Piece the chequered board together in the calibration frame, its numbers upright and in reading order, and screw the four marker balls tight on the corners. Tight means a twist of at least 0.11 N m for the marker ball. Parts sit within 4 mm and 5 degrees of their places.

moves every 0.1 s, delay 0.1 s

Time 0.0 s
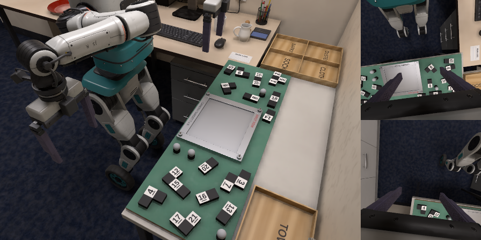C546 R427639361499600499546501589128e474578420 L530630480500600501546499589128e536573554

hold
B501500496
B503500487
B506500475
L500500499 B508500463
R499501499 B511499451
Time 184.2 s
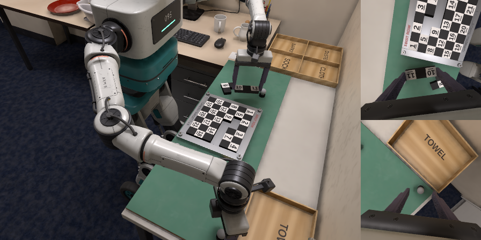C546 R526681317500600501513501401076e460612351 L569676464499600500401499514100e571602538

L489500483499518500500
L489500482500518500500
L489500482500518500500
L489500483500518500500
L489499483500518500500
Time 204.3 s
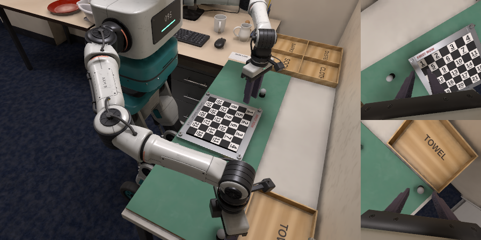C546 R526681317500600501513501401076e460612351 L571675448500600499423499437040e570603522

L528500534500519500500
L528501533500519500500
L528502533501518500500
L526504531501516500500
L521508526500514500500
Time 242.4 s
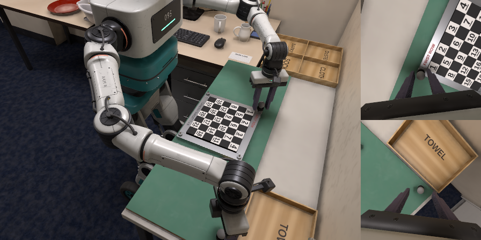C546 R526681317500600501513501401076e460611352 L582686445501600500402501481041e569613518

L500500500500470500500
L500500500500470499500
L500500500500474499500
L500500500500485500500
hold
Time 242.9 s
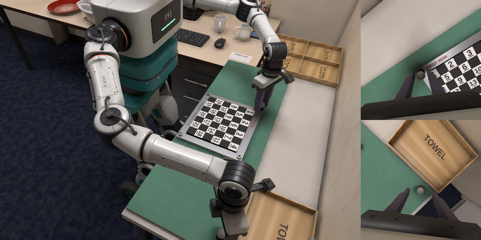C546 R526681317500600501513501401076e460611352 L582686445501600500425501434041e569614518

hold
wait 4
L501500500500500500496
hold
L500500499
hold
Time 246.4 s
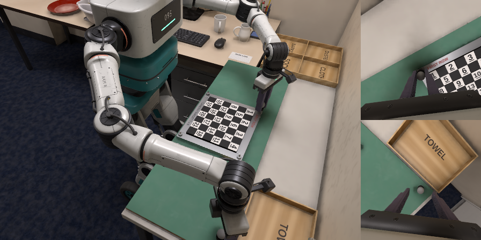C546 R526681317500600501513501401076e460611352 L582686445501600500426501433026e569614518

L500500500500520500500
L500500500500533500500
L500500500500538500500
L500500500500539500500
L500500500500539500500
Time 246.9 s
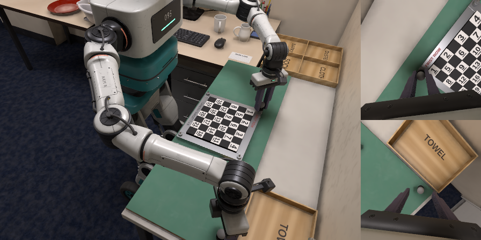C546 R526681317500600501513501401076e460611352 L582686444501600499403501477026e569613518

L500500500500539500500
L500500500500539500500
L500500500500539500500
L500500500500539500500
L500500501500539500500
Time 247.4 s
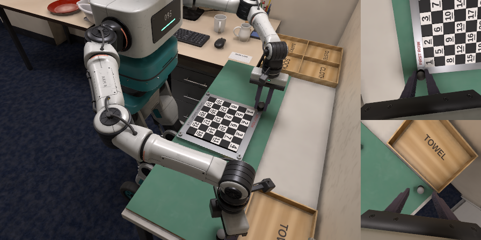C546 R526681317500600501513501401076e460611352 L582686444500600499413501549026e569612519

L500500501500539500500
L500500500500539500500
L500500500500539499500
L500500500500539499500
L500500500500539500500
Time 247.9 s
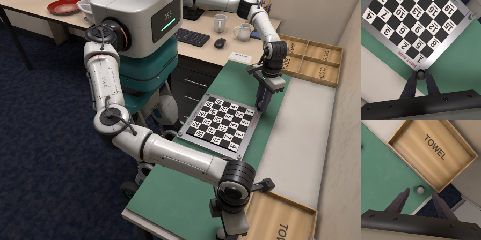C546 R526681317500600501513501401076e460611352 L582686444500600499477501597026e569611519

L500500500500539500500
L500500500500539500500
L500500500500539500500
L500500500500539499500
L500500500500539500500
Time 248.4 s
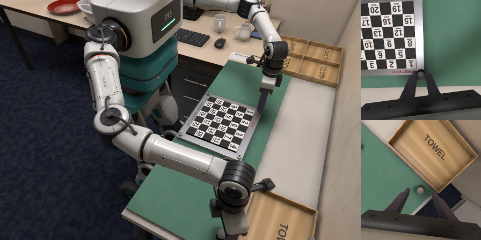C546 R526681317500600501513501401076e460611352 L581686444499600499543501590026e569610519

L500500500500534500500
L500500500500519500500
hold
hold
L500500500500500500515
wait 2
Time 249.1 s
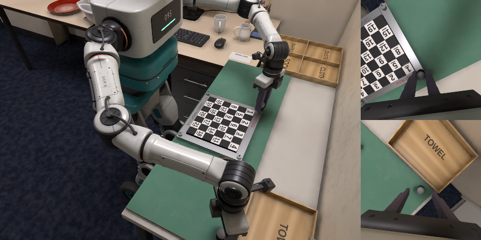C546 R526681317500600501513501401076e460611352 L581686444499600500574501567026e569610519

hold
hold
hold
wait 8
L500500500500496500500
L500500500500485500500
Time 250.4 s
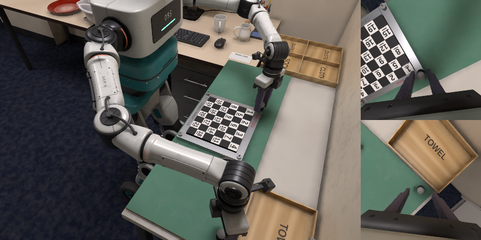C546 R526681317500600501513501401076e460611352 L581686444499600500573501569041e569610519

L500500500500474500500
L500500500500470500500
L500500499500470500500
L501500499500470500500
L501500500500470500500
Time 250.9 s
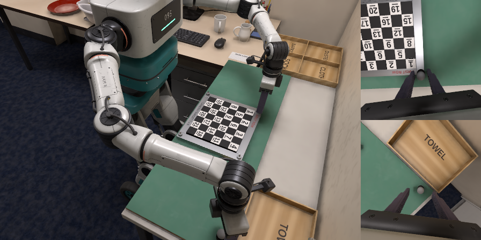C546 R526681317500600501513501401076e460611352 L582686444499600500532501595041e569610519

L500500500500470500500
L500500500500470500500
L500500500500470500500
L500500500500470500500
L500500500500470500500
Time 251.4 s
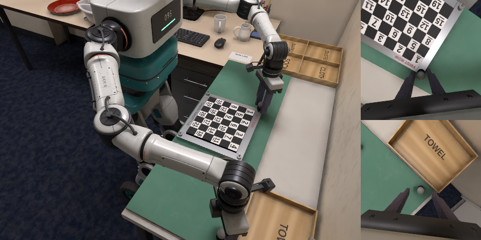C546 R526681317500600501513501401076e460611352 L582686444500600499469500595041e569611519

L500500500499470500500
L500500500499470500500
L500500500500470500500
L500500500500470500500
L500500500500470500500
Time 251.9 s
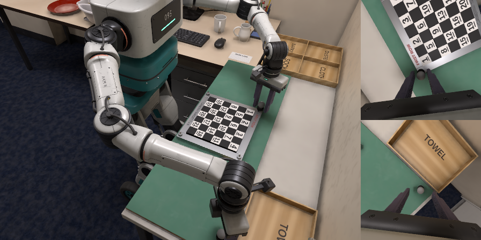C546 R526681317500600501513501401076e460611352 L582686444500600499426501567041e569612519

L500500501500470500500
L500500500500470500500
L500500500500470500500
L500500500500470500500
L500500500500470500500
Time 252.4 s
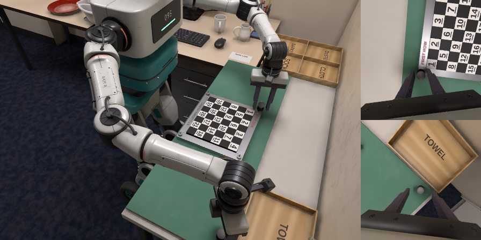C546 R526681317500600501513501401076e460611352 L582686445501600499400501510041e569613519

L500500500500470500500
L500500500500470500500
L500500499500470500500
L500500499500470500500
L499500500500470500500
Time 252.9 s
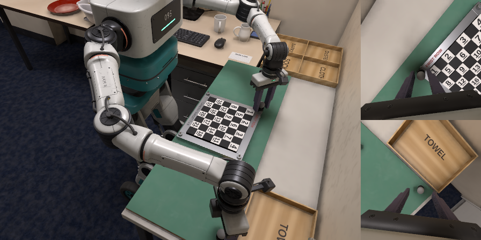C546 R526681317500600501513501401076e460611352 L582686444501600500409501459041e569614518

L500500501500473500500
L500500501500485500500
hold
hold
hold
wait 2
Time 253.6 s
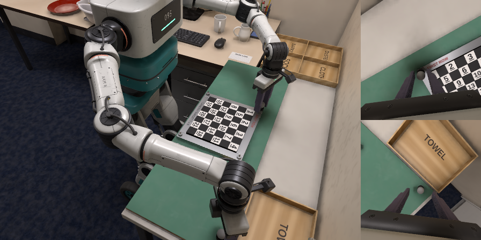C546 R526681317500600501513501401076e460611352 L582686445501600500426501433041e569615518

hold
L501500500500500500496
hold
hold
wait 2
L499500500500500500496
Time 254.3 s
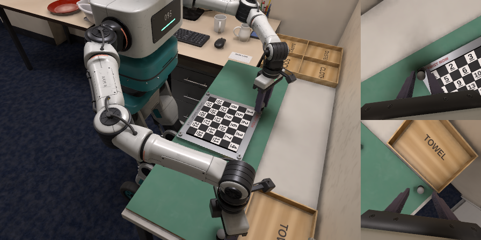C546 R526681317500600501513501401076e460611352 L582686445501600500426501433037e569615518

hold
L500500500500500500496
hold
L500500500500500500496
L500500500
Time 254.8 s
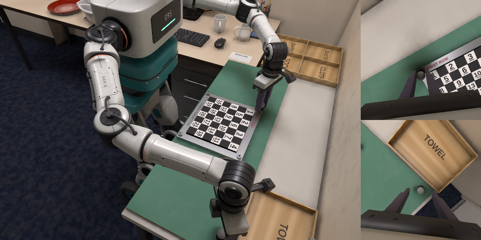C546 R526681317500600501513501401076e460611352 L582686445501600500426501433026e569615518

L500500500500500500496
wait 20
L500500500500505500500
L500500500500520500500
L500500500500533499500
L500500500500538499500
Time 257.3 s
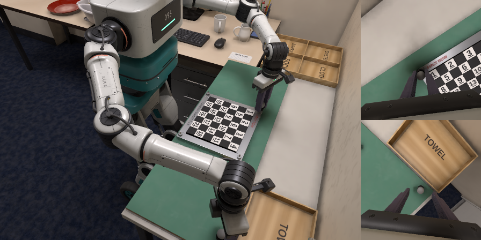C546 R526681317500600501513501401076e460611352 L582686445501600500414501450026e569614518

L500500500501539500500
L500500500501540500500
L500500500500535500500
L500500500500519499500
hold
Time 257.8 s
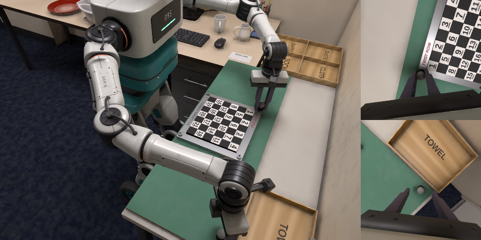C546 R526681317500600501513501401076e460611352 L582686444501600499401501515026e569613519

L501500500500501500500
hold
hold
L500500500500500499515
hold
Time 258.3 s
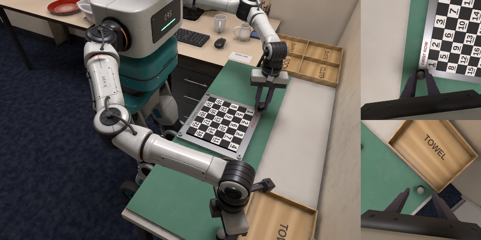C546 R526681317500600501513501401076e460611352 L582686444501600499402501518026e569613519

hold
hold
hold
hold
hold
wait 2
